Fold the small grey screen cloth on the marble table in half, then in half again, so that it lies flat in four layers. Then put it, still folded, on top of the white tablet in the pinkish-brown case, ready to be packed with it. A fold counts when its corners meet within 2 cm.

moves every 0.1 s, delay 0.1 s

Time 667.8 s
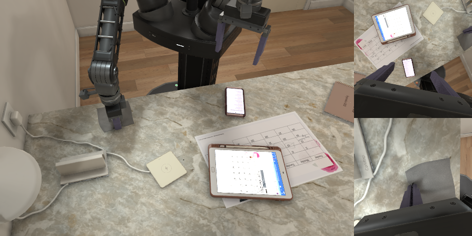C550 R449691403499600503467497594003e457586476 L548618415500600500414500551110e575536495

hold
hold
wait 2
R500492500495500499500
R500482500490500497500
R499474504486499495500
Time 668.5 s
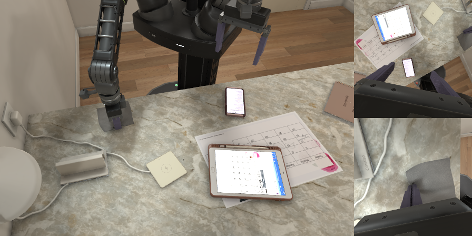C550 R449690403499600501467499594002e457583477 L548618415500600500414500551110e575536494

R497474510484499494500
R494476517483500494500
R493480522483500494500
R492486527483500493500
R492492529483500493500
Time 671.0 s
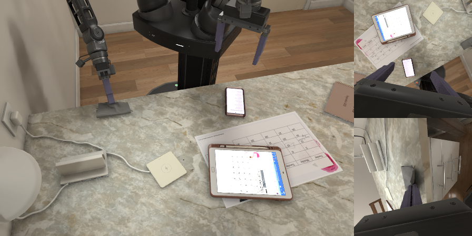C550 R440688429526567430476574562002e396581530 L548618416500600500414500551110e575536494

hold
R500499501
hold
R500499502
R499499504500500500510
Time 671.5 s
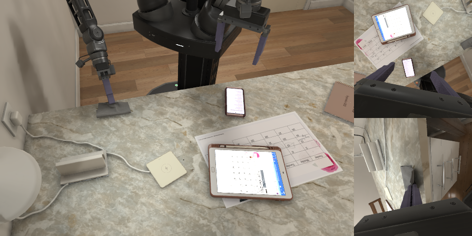C550 R440688429527567431475574562002e396582530 L548618416500600500414500551110e575536494

R499499504500500500508
hold
R500500501
R500500501500500500506
R498497507
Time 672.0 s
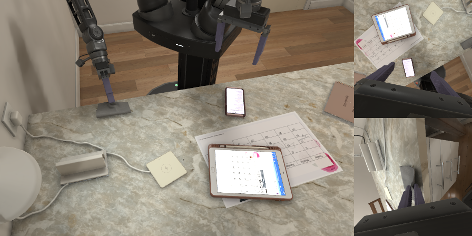C550 R439688430527567431475574562010e396582531 L548618416500600500414500551110e575536494

R495494517500500500505
R494492517501496502500
R497491509502489506500
R498492501503485508500
R497492498504484508500
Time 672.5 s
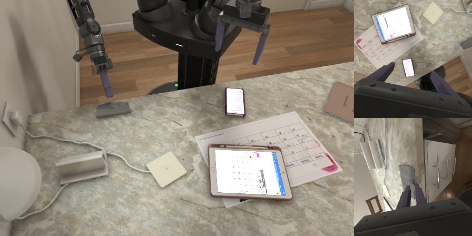C550 R437685436529569434468572561015e396578537 L548618416500600500414500551110e575536494

R497492497504483508500
R497493495504483509503
R497494494504484509500
R496495494504484508500
R496495494504484508500e502502487
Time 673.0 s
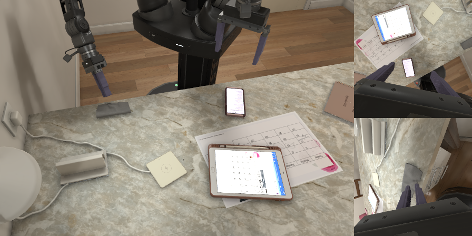C550 R435681434535579450439560551015e400573532 L548618415500600500414500551110e575536494

R497496493504484509500e503503485
R496497493504484509500e505502483
R497497493504484508500
R496497492504484508500
R496497492503484509500
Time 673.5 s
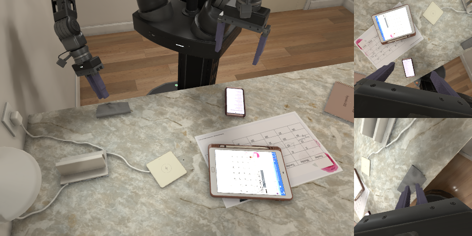C550 R433680430535587467418546533018e402575523 L548618416500600500414500551110e575536495

R497498493503484509500
R497498493504484509503
R497498492504484509500
R496498492504484509500
R496499493504484509500
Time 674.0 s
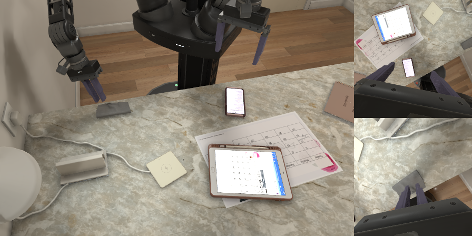C550 R431679425528594483405530507021e406577512 L548618415500600500414500551110e575536495

R497500493504484509500
R497500492503484509500
R497500492503484508500
R496502493504484508500
R497503494504485509500
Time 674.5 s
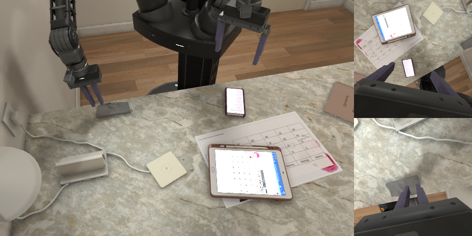C550 R429679420515599498404514476021e414582499 L548618415500600500414500551110e575536495

R498503496502489507500
R499501499501495503500
R499499501500499501500
hold
hold
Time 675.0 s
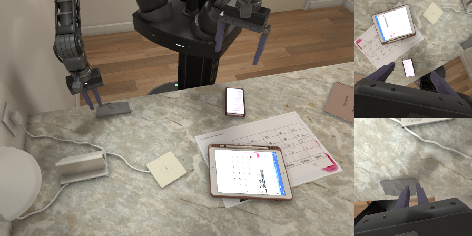C550 R428680418507600503407507464021e417583496 L548618415500600500414500551110e575536495

R498506503500503500500
R495516505500507500500
R495520506500508500500e494510501
R496517504500506500500
R498513503500503500500
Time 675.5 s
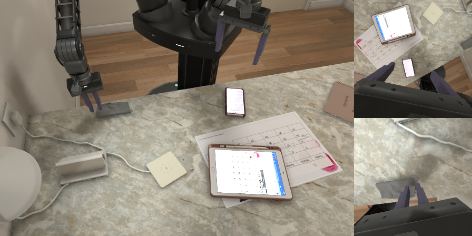C550 R427686419507600502405507471021e416585496 L548618415500600500414500551110e575536495

R499510501
R500508501
R500505501499500500493
R500502501
R500502501500500500487
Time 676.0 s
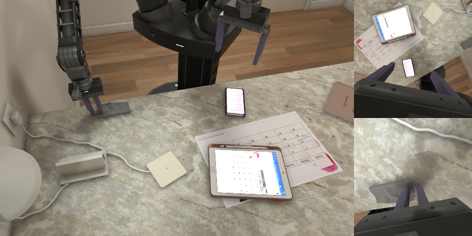C550 R426691420507600502404507474020e415587495 L548618415500600500414500551110e575536495

R501502502
R502502502500500500485
hold
R501502502
hold
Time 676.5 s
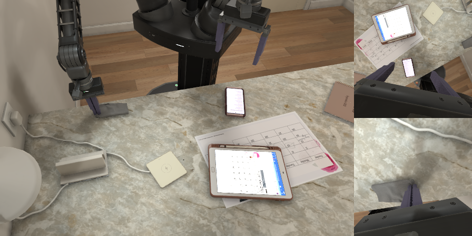C550 R426691420507600502404507474002e415587495 L548618415500600500414500551110e575536495

hold
R502494502498500506500
R502485502497500513500
R505478502496500517500
R509476503496500518500
R514477504496500518500
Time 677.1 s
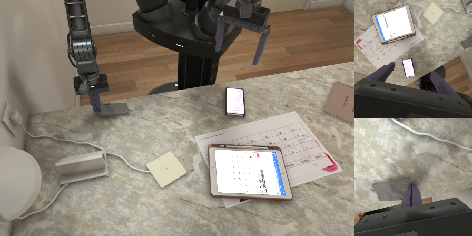C550 R428686420491600497404491474002e420578496 L548618415500600500414500551110e575536495

R517480506496500518500
R521485507495500518500
R524491507495500518500e532489489
R526497507496500518500
R524502507496500517500
